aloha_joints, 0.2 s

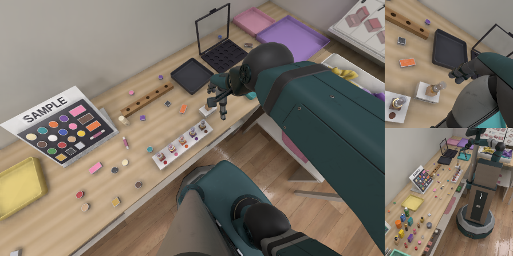R joints -68 -15 122 45 1, 191 358 212, -6 -13 -99, 38 91 -15, 96, tips 15 -12 123, 21 105 124, 4 106 125. Torso joints 480. Base. Head 52 69. Camera -25 217 606, 23 28 -93, 78 -62 0
[-1.178, -0.261, 2.124, 0.781, 0.009, 1.00, 0.015, -0.012, 0.123, 0.021, 0.105, 0.124, 0.004, 0.106, 0.125, 0.480, 0.000, 0.000, 0.000, 0.900, 1.200]

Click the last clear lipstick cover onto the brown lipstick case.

[-1.147, -0.249, 2.077, 0.834, 0.003, 1.00, 0.015, -0.013, 0.123, 0.021, 0.106, 0.124, 0.004, 0.106, 0.125, 0.480, 0.000, 0.000, 0.000, 0.900, 1.200]
